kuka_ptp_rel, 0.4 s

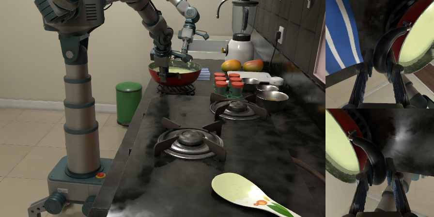R joints -59 142 37 119 123 -25 55, 416 -105 20, 1 50 -87, -16 -85 -49, 21. L joints -64 130 42 97 139 -54 11, 468 237 26, -14 -48 -87, -7 -87 49, 21. Torso joints 380. Base. Camera 561 -1377 392, -11 92 -37, 99 12 1

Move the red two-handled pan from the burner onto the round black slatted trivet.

R: PTP_REL {A1 -0.95, A2 0.39, A3 0.33, A4 -0.89, A5 0.06, A6 0.09, A7 -0.33}
R: GRIP(0.0)
L: PTP_REL {A1 -0.82, A2 0.28, A3 0.16, A4 -0.84, A5 0.17, A6 0.09, A7 -0.62}
L: GRIP(0.0)
